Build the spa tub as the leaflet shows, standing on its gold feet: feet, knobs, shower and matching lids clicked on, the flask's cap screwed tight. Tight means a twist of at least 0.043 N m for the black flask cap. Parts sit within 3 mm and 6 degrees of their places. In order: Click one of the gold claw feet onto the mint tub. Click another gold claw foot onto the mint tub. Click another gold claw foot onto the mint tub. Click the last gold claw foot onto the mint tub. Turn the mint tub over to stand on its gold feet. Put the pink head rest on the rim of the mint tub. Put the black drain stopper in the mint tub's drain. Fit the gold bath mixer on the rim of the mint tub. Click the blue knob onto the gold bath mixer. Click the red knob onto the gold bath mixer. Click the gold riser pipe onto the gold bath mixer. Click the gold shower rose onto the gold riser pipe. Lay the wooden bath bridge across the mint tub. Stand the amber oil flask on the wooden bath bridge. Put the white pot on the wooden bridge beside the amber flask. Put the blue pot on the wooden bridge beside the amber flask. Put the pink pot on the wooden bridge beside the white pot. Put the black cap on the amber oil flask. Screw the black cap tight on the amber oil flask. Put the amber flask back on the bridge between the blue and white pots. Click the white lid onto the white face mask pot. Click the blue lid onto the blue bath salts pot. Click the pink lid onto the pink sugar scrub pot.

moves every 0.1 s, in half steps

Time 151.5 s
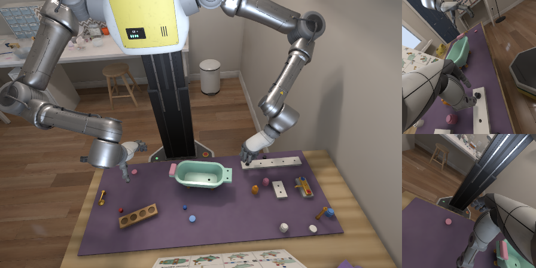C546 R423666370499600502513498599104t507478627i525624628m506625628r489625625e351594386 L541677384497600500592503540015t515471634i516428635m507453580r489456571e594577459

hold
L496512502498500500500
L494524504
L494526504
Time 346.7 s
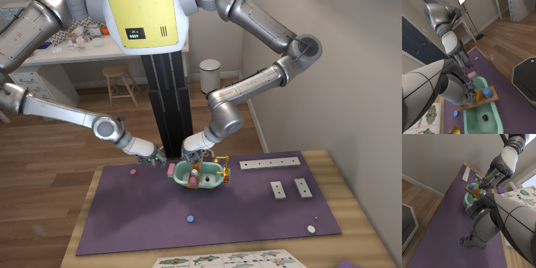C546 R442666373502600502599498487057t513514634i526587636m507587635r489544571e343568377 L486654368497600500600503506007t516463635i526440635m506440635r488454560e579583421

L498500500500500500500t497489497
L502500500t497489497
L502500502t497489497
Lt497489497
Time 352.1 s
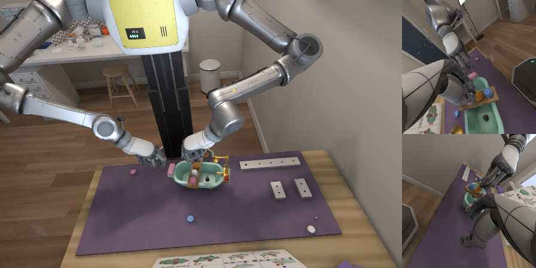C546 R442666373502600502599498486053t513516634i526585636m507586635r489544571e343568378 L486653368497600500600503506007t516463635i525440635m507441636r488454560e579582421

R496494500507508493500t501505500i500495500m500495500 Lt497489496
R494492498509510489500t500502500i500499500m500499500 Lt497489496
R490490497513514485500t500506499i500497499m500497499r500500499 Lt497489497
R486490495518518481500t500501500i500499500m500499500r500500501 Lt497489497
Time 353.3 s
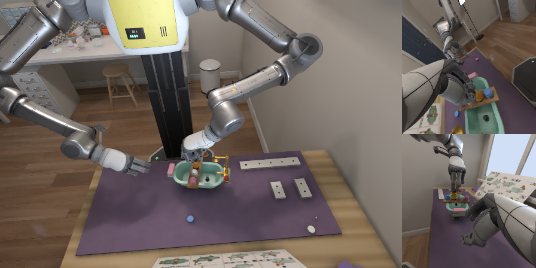C546 R434663369551581529577473442045t514520634i526581636m506581636r489544571e323580398 L486652368497600500600503506007t516463635i525440635m507441635r488454560e579582421

R475506490520524476500 L496472502t497489497
R475506492520522478500 L490458501t497489497m500505498
R477506490520522478500 L468460497t497489497
R477508490522522476500 L439476491500500498500t497489497
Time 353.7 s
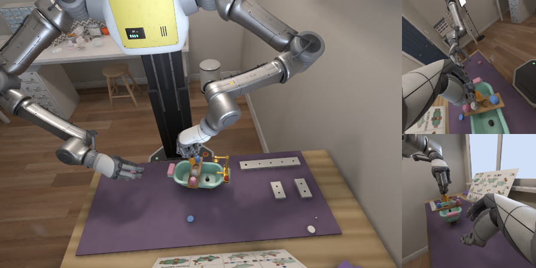C546 R430664366569566531560472426045t514520634i526581636m506581636r489544571e320586405 L481645368497600500600503506007t516463635i525440635m507440635r488454560e579580418

R477510490522522476500 L413494483t497489497i499504499
R477510490520522476500 L399508480500500498500t497489497
R479510490520524478500 L395518482t497489497
R481510492522524478500 L397524484t497489497i499505498
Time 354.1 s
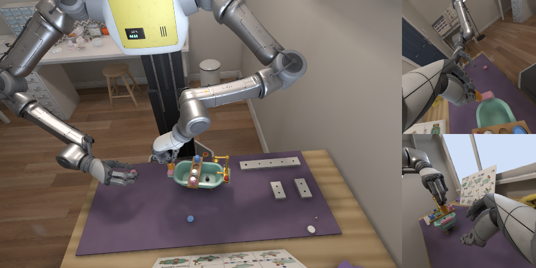C546 R426665363584547527542476412045t514520634i526581636m506581636r489544571e319592411 L460648363499600501600501506007t516463635i526440636m507440635r488454560e564588407

R481508492522522476500 L403526486498500498500t497490497
R483508493520522476500 L413526487t497490497
R487512493520522478500 L427526490t497489497
R491512493522522478500 L441524491t497489497
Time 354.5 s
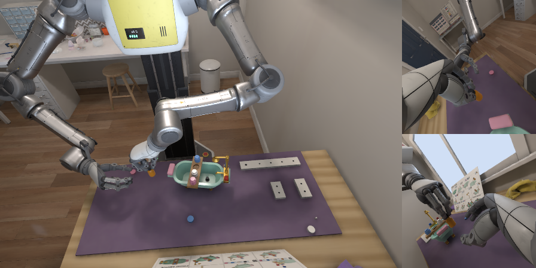C546 R423666361593530520526483405045t514520634i526581636m506581636r489544571e320598416 L443653360500600501600500506007t516463635i526440635m507440635r488454560e547596399

R494510496522522478500 L456520495498500500500t497489497
R500508498518520479500 L472518498t497489497
R504504500513516483500 L486512501498486500500t497489497
R506504502511514489500 L496504502498464500500t497489497
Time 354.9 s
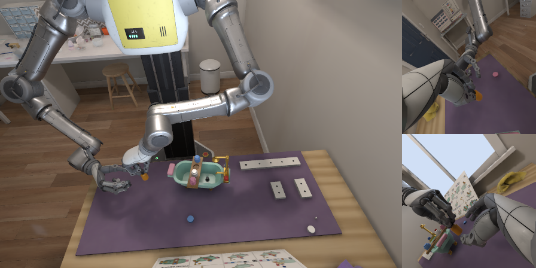C546 R423667359599513509510494401045t514520634i526581636m506581636r489544571e323604421 L436657359501600501600499509007t516463635i526440635m507440635r488454560e539600398

R508500503509510493500 L502500502498440500500t497489497
R506498504506506494500 L502498504500422502500t497489496
R504498504 L502498504498412502500t497489496
R504500502502502498500 L502500502498410500500t496490497
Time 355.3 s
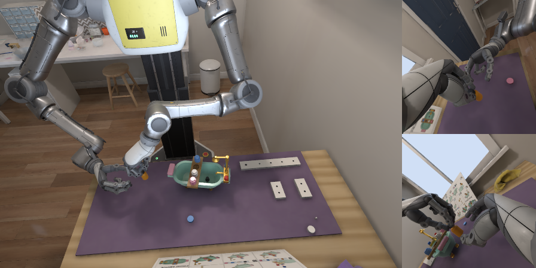C546 R424666359600508505505499400045t514520634i526581636m506581636r489544571e323606424 L436657359499600502576499565007t516463634i526440635m507440635r488454560e535616413

L502498502498416498500t496490497
L502498504498428498500t497490497
L502500504496450498500t497489497
R502498502 L502500502498476498500t497489497
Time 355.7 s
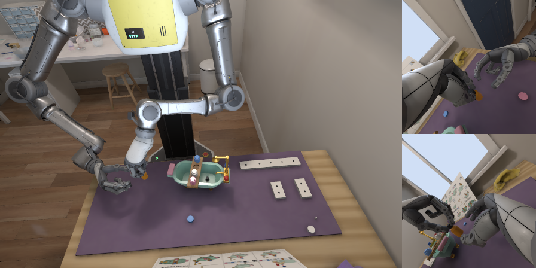C546 R424667359600508504504499400045t514520634i526581636m506581636r489544571e324606424 L436657359499600501540499592007t516463635i526440635m507440635r488454560e522627425

Lt497489497
Lt497490497
Lt497490497
L502498504498500500500t497490497
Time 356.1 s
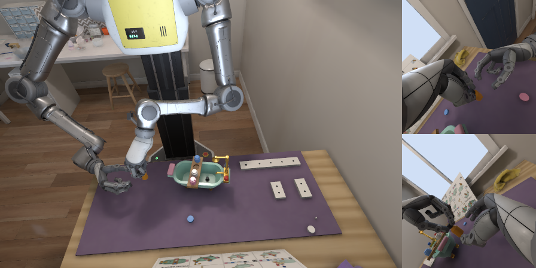C546 R424667359600508504504499400045t514520634i526581636m506581636r489544571e324606424 L436657359499600501539499592007t516463635i526440635m507440635r488454560e521628425

Lt497490497
R504496504 L502498502t497490497
Lt497490497
R504498502 Lt497490497
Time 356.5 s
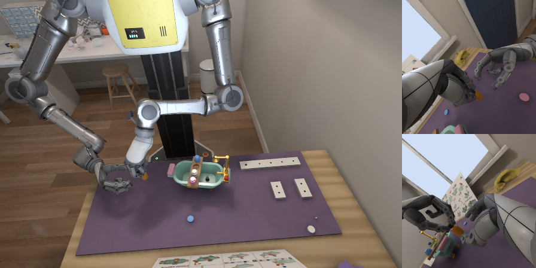C546 R424666359600508504504499400045t514520634i526581636m506581636r489544571e323606424 L436657359499600500539500592007t516463635i526440635m507440635r488454560e521628426

Lt497490497
Lt497490497
R504498502 Lt497490497
R514500501 Lt497490497
R528500502 Lt497490497
R536502503 Lt497490497
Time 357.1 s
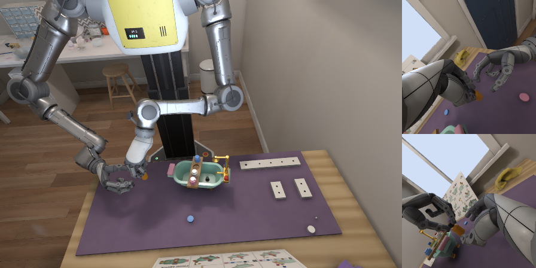C546 R427667359600508504504499400045t514520634i526581636m506581636r489544571e325608424 L436657359500600500539500592007t516463635i526440635m507440635r488454560e521628426

R538502503 Lt497490497
R538502505 Lt497490497
R534500505498500500500 Lt497490497
R526500504 Lt497490497
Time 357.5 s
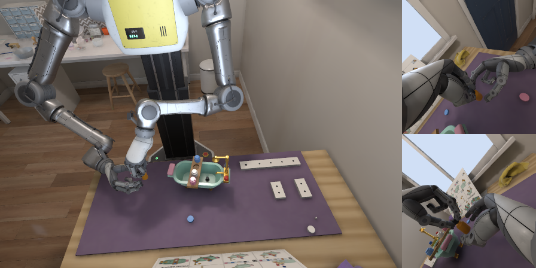C546 R435667360600507504504499400045t514520634i526581636m506581636r489544571e329612425 L436657359500600500539500592007t516463635i526440635m507440635r488454560e521628426

R518500503500500500500 Lt497490497
R512498503 Lt497490497
R508498503 Lt497490497
Lt497490497
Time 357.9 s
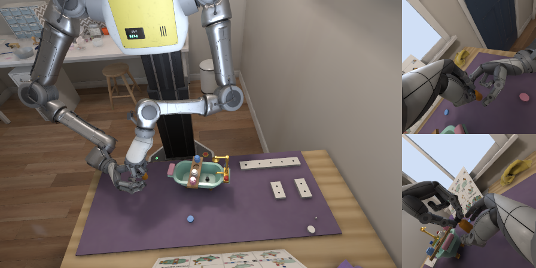C546 R437668360600507504504499400045t514520634i526581636m506581636r489544571e331613425 L436657359500600500539500592007t516463635i526440635m507440635r488454560e521628426

Lt497490497
Lt497490497
Lt497490497
Rt500503500i500498500m500497500 Lt497490497
Rt501506500i500495500m500494500 Lt497490497
Ri500495500 Lt497490497
Rt501505500i500495500m500494500 Lt497490497
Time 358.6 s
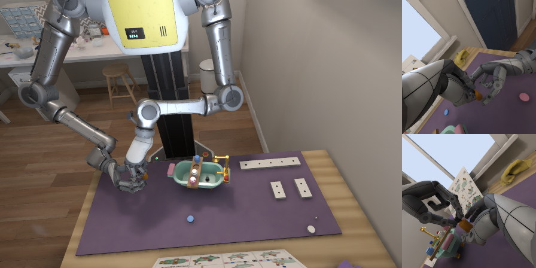C546 R437668360600507504504499400036t514525634i526577636m506576636r489544571e331613425 L436657359500600500539500592007t516463635i526440635m507440635r488454560e521628426

Rt501504500i500494500m500494500 Lt497490497
Rt501504500i500495500m500494500 Lt497490497
Rt501504500i500494500m500494500 Lt497490497
Rt501505500i500494500m500494500 Lt497490497
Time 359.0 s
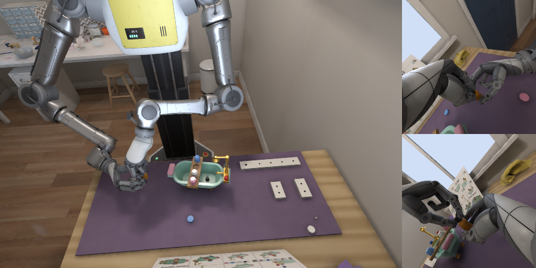C546 R437668360600507504504499400024t515529634i526570636m506569636r489544571e331613425 L436657359500600500539500592007t516463635i526440635m507440635r488454560e521628426

Rt501505500i500494500m500494500 Lt497490497
Rt500500499i500494500m500499500 Lt497490497
Rt501507498i499497499m500496498 Lt497490497
Rt502519494i498492497m500491495r500500497 Lt497490497
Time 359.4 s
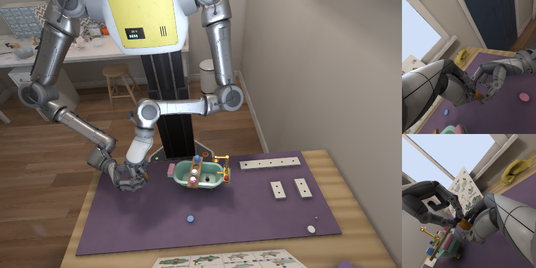C546 R437668360600507504504499400021t515529634i526566636m507566636r489544571e331613425 L436657359500600500539500592007t516463635i526440635m507441635r488454560e521628426

Rt503531490i497488495m499486493 Lt497489497
Rt504533488i498485494m499485493r500500497 Lt497490497
Rt503532488r500500497 Lt497490497
Rt502524492i499489496m500489495 Lt497490497
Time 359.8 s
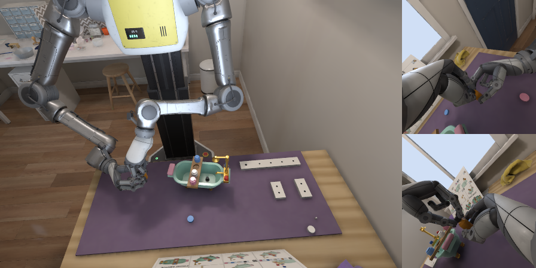C546 R437668360600507504504499400017t515532634i526565635m506565635r489544568e331613425 L436657359499600500539500592007t516463635i526440635m507440635r488454560e521628426

Rt501508498i499496499m500496499r500500501 Lt497490497
Rt500499500i499500500m499500500 Lt497490497
Ri499501500m499501500 Lt497490497
Rt500499500i499501500 Lt497490497
